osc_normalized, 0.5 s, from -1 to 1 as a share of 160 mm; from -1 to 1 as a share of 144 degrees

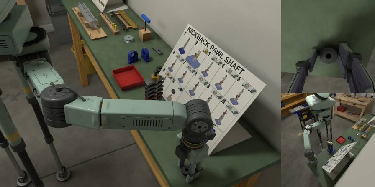R 732 -394 20, 1 1 -100, 46 -89 0, 44. Base. Camera 545 -843 761, 7 74 -67, 100 -9 0

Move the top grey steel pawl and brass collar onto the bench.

[-0.020, 0.078, 0.527, 0.000, 0.000, 0.000, 0.27, 0.000, 0.000, 0.000]
